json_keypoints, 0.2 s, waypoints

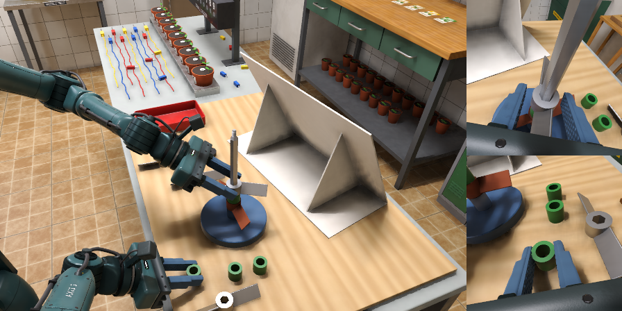R 475 52 32, 82 30 -50, 34 -94 0, 26. L 561 195 127, 84 -19 -50, -22 -97 -1, 46. Camera 525 -356 656, 5 77 -63, 100 -6 0
{"right": {"points": [377.3, 16.5, 91.7, 467.4, 73.6, 32.2, 483.0, 30.7, 32.1]}, "left": {"points": [459.9, 218.2, 187.0, 553.6, 163.4, 126.4, 568.3, 227.5, 126.8]}}

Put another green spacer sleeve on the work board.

{"right": {"points": [377.3, 16.4, 91.7, 464.4, 82.0, 32.2, 486.1, 22.1, 32.0]}, "left": {"points": [460.7, 217.1, 186.8, 555.0, 164.3, 126.4, 568.8, 224.5, 126.7]}}
